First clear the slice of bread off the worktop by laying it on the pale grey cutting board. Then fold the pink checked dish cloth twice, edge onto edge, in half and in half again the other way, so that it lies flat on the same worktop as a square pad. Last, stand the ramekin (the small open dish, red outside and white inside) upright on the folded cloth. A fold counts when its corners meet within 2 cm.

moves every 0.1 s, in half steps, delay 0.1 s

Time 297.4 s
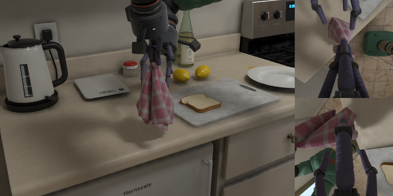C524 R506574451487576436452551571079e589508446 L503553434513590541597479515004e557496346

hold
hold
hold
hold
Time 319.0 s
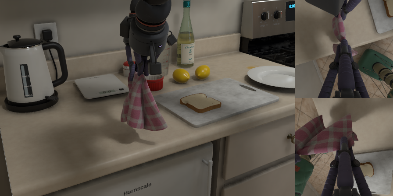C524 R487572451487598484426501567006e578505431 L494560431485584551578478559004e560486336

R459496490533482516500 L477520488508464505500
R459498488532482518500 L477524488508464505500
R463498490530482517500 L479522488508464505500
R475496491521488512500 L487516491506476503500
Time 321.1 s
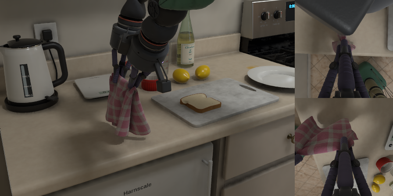C524 R478573450475597505419476553006e579500426 L489568429467581549560478577004e561487336

R541538534493500513500 L537538534492500517500
R548534541493500511500 L548534541492500519500
R550534540495500512500 L554536542492500517500
R546536537495500510500 L554542542492500517500
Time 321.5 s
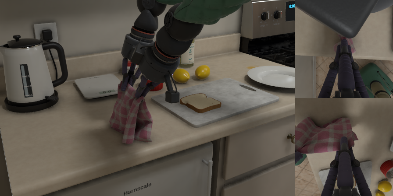C524 R485581456468595501421473555006e587496433 L496576435459579545562488578004e565489343

R546536537495500510500 L552544540492498515500e523528551
R545538535495500510500 L550546540495500513500
R545540531495500510500 L550548538495500512500
R543542529495500510500 L549550533495500512500
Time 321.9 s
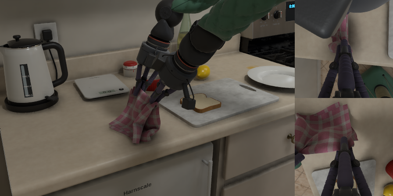C524 R493589463462593498423470556006e593495439 L505585443452577541563498578004e569494351

R543542527497500508500 L549548531495500512500
R541544527497500508500 L547550527495500512500
R538544522497500508500 L544550523495500512500
R532540518495500508500 L540546520495500512500
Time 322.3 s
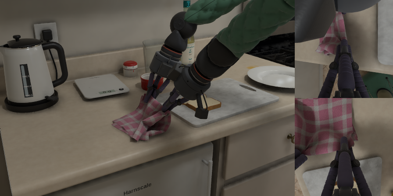C524 R499596468458591496424468556006e597496443 L512593449447576539563504578004e573499357

R529536511497500508500 L536544518495500510500
R527528511497500506500 L533540516495500510500
R525522509498500504517e504508521 L527534511497500508516
R517510508 L517520506
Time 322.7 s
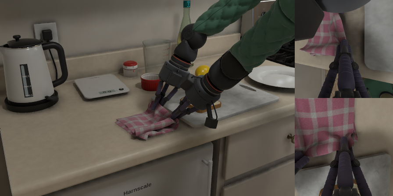C524 R505604471454588493426466557006e600498447 L519603453442573536562511578004e578508364

hold
hold
hold
hold
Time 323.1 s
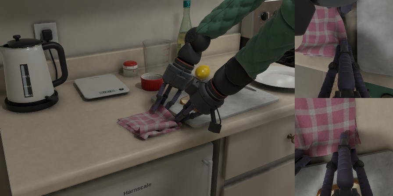C524 R506605472453588493426465558023e600498448 L521604454441572536562512578017e578508364

hold
hold
hold
hold
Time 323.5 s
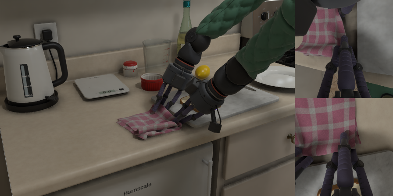C524 R507606472454588493426466558023e600498448 L521605454441573536562512577019e579509364

hold
R500496496
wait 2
R510480499 L509484493
R518462500502500500507 L513468487498498500505
R522444504502500498500 L510450479498498496500
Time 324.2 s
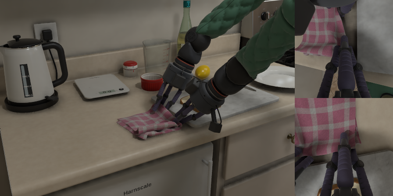C524 R508603472454588493426465558023e602496448 L522603453441573535562512578019e579507363

R515436506502500496512 L501442470497498488500
R501432506505500490500 L482442458496498477500
R489432505507500487504 L466442446495496469507
R483434504510500485500 L456444441494494463500
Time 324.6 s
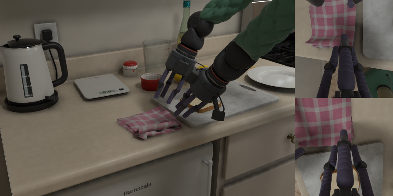C524 R509594474456590495425467557037e604491446 L521594448447578533562508578027e578499360

R483442506510500483505 L454446439494494459500
R481454504508500483500 L458458441495494457500
R479466506508500483505 L458470441495494457500
R477474508510500483500 L458478439495494457500
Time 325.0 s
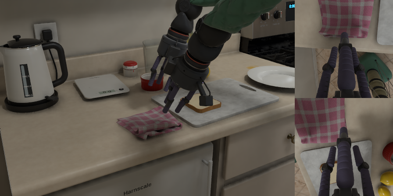C524 R505584475467594500421473555050e600490442 L511586436469591528558495581032e568491350

R479476510510500483500 L460482443494496459500
R485480504 L472484459497498472500
R496488502
hold
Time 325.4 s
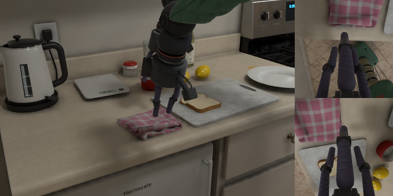C524 R502581477475597504419477554050e595493441 L505584429486596525555486582032e562493347

hold
hold
hold
hold
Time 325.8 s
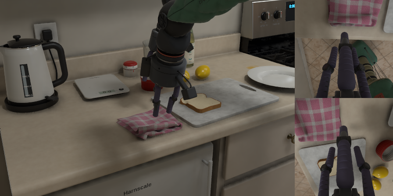C524 R502581477475597504419476554050e595493441 L506583429487596525555486582032e561494346

hold
L500496498
L500498498500500498500
L500498498
hold
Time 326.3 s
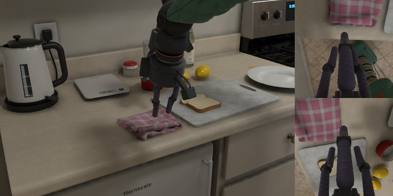C524 R502581477474597504419476554050e595493441 L505584429487596525555486582032e561494347

hold
hold
L488508521504500504500
L471520543509500507500
L461530560513500507500
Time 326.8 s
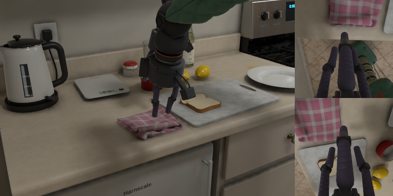C524 R502581477474597504419476554050e595493441 L504584431486596526555485582032e560497349

L459532560513500505500
L467536547512500505500
L479540532
L490540515
